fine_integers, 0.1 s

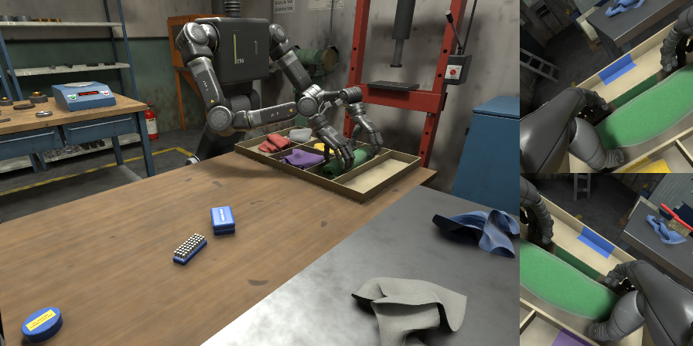R 547 -21 854, 4 16 -99, 100 1 4, 71, tips 15 4 125, 21 89 125, 4 92 125, -13 90 122, -27 90 109. L 557 139 854, 2 -16 -99, -99 12 -4, 69, tips 15 -5 124, 21 -89 125, 4 -89 125, -13 -89 122, -28 -91 108. Base. Camera 1049 -922 1272, -64 64 -42, 71 70 -2
54712,-2132,85366,-21352,-21734,-2131,7132,1487,432,12452,2111,8950,12528,431,9177,12488,-1300,8997,12189,-2708,9044,10876,55664,13854,85435,20190,-22746,2025,6867,1487,-515,12436,2138,-8887,12545,353,-8878,12499,-1302,-8946,12157,-2760,-9150,10843,0,0,0

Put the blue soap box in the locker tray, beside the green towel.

54710,-2158,86552,-21352,-21738,-2121,7639,1487,69,12453,2109,9262,12528,383,9303,12492,-1201,9310,12189,-2751,9450,10727,55640,13886,86551,20182,-22746,2004,7429,1504,-161,12434,2136,-9190,12544,355,-9226,12499,-1250,-9270,12138,-2745,-9461,10703,-3,14,0
